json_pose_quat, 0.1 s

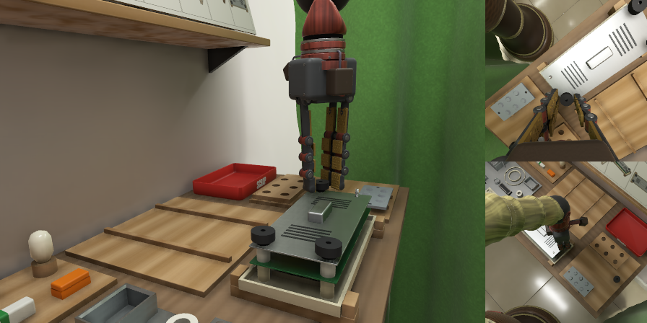R 495 -248 907, -1 0 -100, 95 30 -1, 33. Camera 705 249 1056, -16 -96 -22, -98 18 -3
{"arm": {"position": [0.495, -0.248, 0.907], "rotation": [0.003, -0.592, -0.806, 0.003], "gripper": 0.033}}

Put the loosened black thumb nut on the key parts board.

{"arm": {"position": [0.496, -0.247, 0.908], "rotation": [0.002, -0.789, -0.614, 0.002]}}
